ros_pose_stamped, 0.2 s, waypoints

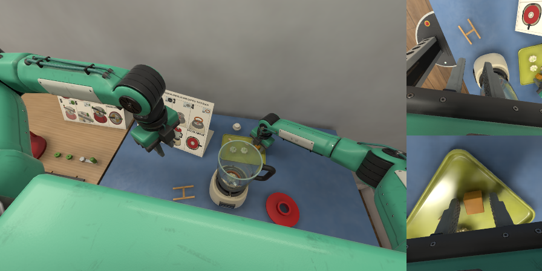R 624 -183 822, 0 0 -100, -64 -77 0, 47. L 339 172 1168, 0 -2 -100, 90 -43 1, 28. Base. Head 12 54. Camera 127 15 1568, 57 12 -82, 20 -98 0
right_pose: {position: {x: 0.6244, y: -0.1828, z: 0.8218}, orientation: {x: 0.940, y: -0.341, z: 0.001, w: 0.002}}
right_gripper: {position: 0.0465}
left_pose: {position: {x: 0.3386, y: 0.1722, z: 1.1676}, orientation: {x: 0.844, y: 0.536, z: -0.003, w: 0.007}}
left_gripper: {position: 0.0282}
base: {forward: 0.0000, left: 0.0000, turn_left: 0.000}
head: {pan: 0.201, tilt: 0.951}

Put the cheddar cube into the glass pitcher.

right_pose: {position: {x: 0.6244, y: -0.1829, z: 0.8219}, orientation: {x: 0.940, y: -0.341, z: -0.001, w: -0.002}}
right_gripper: {position: 0.0405}
left_pose: {position: {x: 0.3386, y: 0.1727, z: 1.1675}, orientation: {x: 0.844, y: 0.536, z: -0.003, w: 0.007}}
base: {forward: -0.0001, left: 0.0006, turn_left: 0.000}
head: {pan: 0.204, tilt: 0.950}
